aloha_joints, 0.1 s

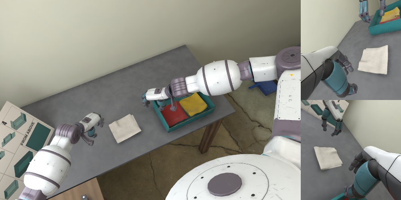R joints 112 56 -115 113 53 -30 39, 680 -168 874, 5 5 -100, 78 62 7, 51, tips 21 22 153, 30 94 155, 6 94 154. L joints 79 50 -73 98 72 -43 -6, 736 145 835, 4 -5 -100, -63 77 -6, 39, tips 21 -28 153, 30 -87 155, 6 -88 155. Torso joints 482. Base. Camera 112 144 2007, 46 -24 -85, -51 -86 -4
[1.384, 0.865, -1.278, 1.710, 1.258, -0.756, -0.113, 0.33, 0.021, -0.028, 0.153, 0.030, -0.087, 0.155, 0.006, -0.088, 0.155, 1.959, 0.984, -2.013, 1.964, 0.928, -0.519, 0.678, 0.43, 0.021, 0.022, 0.153, 0.030, 0.094, 0.155, 0.006, 0.094, 0.154, 0.482, 0.000, 0.000, 0.000]

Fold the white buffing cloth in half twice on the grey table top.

[1.332, 0.930, -1.242, 1.713, 1.459, -0.663, -0.375, 0.32, 0.021, -0.028, 0.153, 0.030, -0.087, 0.155, 0.006, -0.087, 0.155, 1.959, 0.983, -2.013, 1.964, 0.929, -0.520, 0.678, 0.43, 0.021, 0.023, 0.153, 0.030, 0.094, 0.155, 0.006, 0.093, 0.154, 0.482, 0.000, 0.000, 0.000]
